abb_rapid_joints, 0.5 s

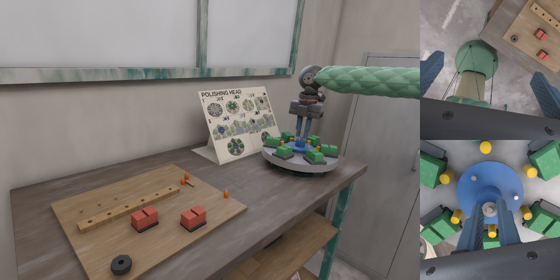R joints 88 118 -89 108 90 -88 95, 345 -864 132, 0 0 -100, -97 25 0, 18. L joints 118 26 -80 99 -61 106 -100, 638 -24 531, 0 0 -100, 0 -100 0, 110. Torso joints 646. Camera 272 71 401, 42 -84 -33, -89 -45 4
T_ROB_R: MoveAbsJ [87.9,117.7,-88.8,108.1,90.4,-88.4,95.1], vmax, fine, tool0;
T_ROB_R: g_MoveTo 17.6;
T_ROB_L: MoveAbsJ [117.6,25.6,-80.0,98.8,-61.1,106.2,-100.3], vmax, fine, tool0;
T_ROB_L: g_MoveTo 110.0;
Set_torso [645.9];

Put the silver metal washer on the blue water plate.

T_ROB_R: MoveAbsJ [87.4,117.7,-90.0,107.9,90.2,-86.9,95.0], vmax, fine, tool0;
T_ROB_R: g_MoveTo 8.0;
